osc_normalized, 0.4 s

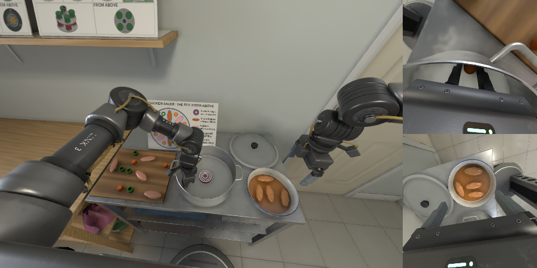R 439 -320 226, 0 0 -100, -100 2 0, 110. L 439 125 24, -8 18 -98, 92 40 -1, 34. Base. Camera 132 8 664, 71 7 -70, 10 -99 0

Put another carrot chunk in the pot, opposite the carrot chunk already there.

[0.000, 0.000, 0.000, 0.000, 0.000, 0.000, -1.00, 0.003, 0.010, 0.358, -0.067, -0.026, 0.000, 0.39, 0.000, 0.000, 0.000]
